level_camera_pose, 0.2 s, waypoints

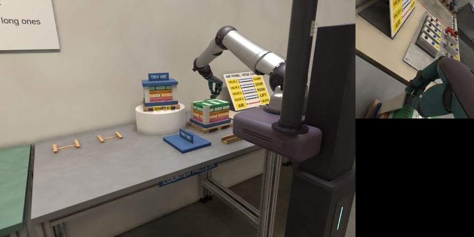R 230 278 1411, 5 100 1, 88 -5 48, 0, tips 15 40 124, 24 53 126, 7 54 125, -10 43 56, -22 42 51. Base. Camera 1275, -1 29 96, 100 3 0
R558569603505600501588495548000t500500500i500500500m500500500r500500500l500500500 B500500500

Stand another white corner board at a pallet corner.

R558570603t501509497i499495498m499494497l501499501
